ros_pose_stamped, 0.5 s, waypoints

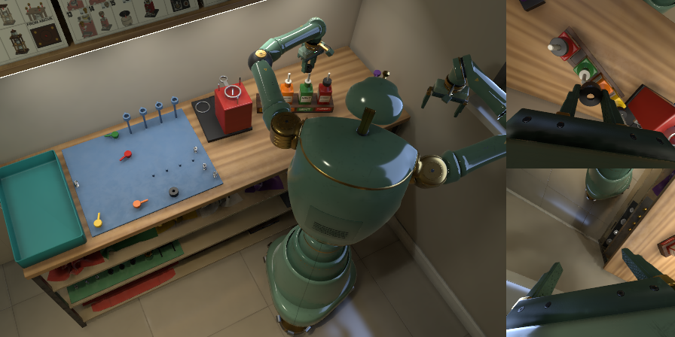R 397 -261 1186, 0 0 -100, 0 100 0, 110. L 563 274 1056, -2 0 -100, -85 52 2, 37. Base. Camera -905 76 2451, 53 15 -83, 33 -94 4
right_pose: {position: {x: 0.3972, y: -0.2605, z: 1.1857}, orientation: {x: 0.000, y: 1.000, z: -0.002, w: 0.001}}
right_gripper: {position: 0.1100}
left_pose: {position: {x: 0.5628, y: 0.2742, z: 1.0561}, orientation: {x: 0.488, y: -0.873, z: -0.005, w: 0.007}}
left_gripper: {position: 0.0371}
base: {forward: 0.0000, left: 0.0000, turn_left: 0.000}

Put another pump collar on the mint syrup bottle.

right_pose: {position: {x: 0.3969, y: -0.2607, z: 1.1860}, orientation: {x: 0.000, y: 1.000, z: 0.000, w: -0.001}}
left_pose: {position: {x: 0.5832, y: 0.2806, z: 1.0510}, orientation: {x: 0.506, y: -0.863, z: -0.005, w: 0.002}}
left_gripper: {position: 0.0269}
base: {forward: 0.0001, left: -0.0001, turn_left: 0.000}
